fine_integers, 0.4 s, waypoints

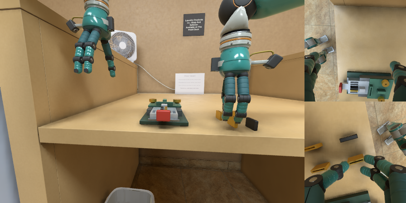R 400 -297 893, -2 1 -100, -79 61 2, 23, tips 0 -20 145, 12 24 147, -12 16 145. L 561 -3 1001, 0 0 -100, 90 -43 0, 126, tips 0 75 145, 12 -74 147, -12 -74 147. Head -18 8. Camera 183 -29 964, 94 -31 -14, -31 -95 0
40039,-29692,89302,13765,-28047,-222,2260,0,-1978,14542,1151,2352,14688,-1151,1632,14525,56101,-348,100111,26523,16822,-72,12610,0,7514,14544,1151,-7408,14653,-1152,-7408,14653,-3187,1415

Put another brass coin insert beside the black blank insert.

40075,-29719,88803,13766,-28057,-218,806,0,-1404,14364,1151,1619,14493,-1152,1597,14513,56114,-354,100128,26526,16820,-69,12610,0,7515,14544,1151,-7408,14653,-1152,-7408,14653,-3187,1415
